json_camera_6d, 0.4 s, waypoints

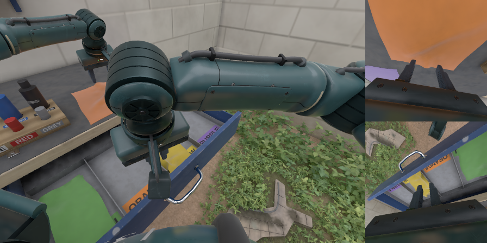R -55 74 330, -7 54 84, -89 35 -29, 17. L -319 -177 614, -28 46 84, -76 43 -49, 53. Base. Head 14 41. Camera 1175, 0 -75 -66
{"right": {"position": [-0.055, 0.074, 0.330], "rotation": [0.448, 0.770, -0.455, -0.892, 0.346, -0.291], "gripper": 0.017}, "left": {"position": [-0.319, -0.177, 0.614], "rotation": [0.589, 0.775, -0.229, -0.756, 0.429, -0.494], "gripper": 0.053}, "base": [0.000, 0.000, 0.000], "head": [0.251, 0.721]}

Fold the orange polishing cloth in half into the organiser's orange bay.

{"right": {"position": [-0.055, 0.075, 0.330], "rotation": [0.445, 0.770, -0.458, -0.893, 0.339, -0.297], "gripper": 0.017}, "left": {"position": [-0.285, -0.186, 0.623], "rotation": [0.597, 0.770, -0.224, -0.749, 0.435, -0.500], "gripper": 0.053}, "base": [0.001, 0.001, 0.043], "head": [0.251, 0.721]}
